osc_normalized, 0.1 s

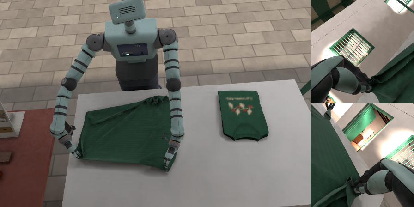R 713 -358 45, 32 22 -92, 77 50 39, 0, tips 12 34 106, 19 41 105, 5 43 106. L 813 165 78, 60 -23 -77, -71 28 -64, 0, tips 12 -31 106, 18 -41 105, 6 -43 107. Base. Camera 1093 134 1284, -50 -1 -87, 5 100 -4

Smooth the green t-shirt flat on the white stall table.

[-0.012, 0.007, 0.041, -0.008, 0.026, -0.019, 0.99, 0.000, 0.000, 0.000, 0.000, 0.000, 0.000, 0.000, 0.000, 0.000, -0.007, -0.006, 0.051, 0.013, 0.042, -0.026, 1.00, 0.000, 0.000, 0.000, 0.000, 0.000, 0.000, 0.000, 0.000, 0.000, 0.000, 0.000, 0.000]
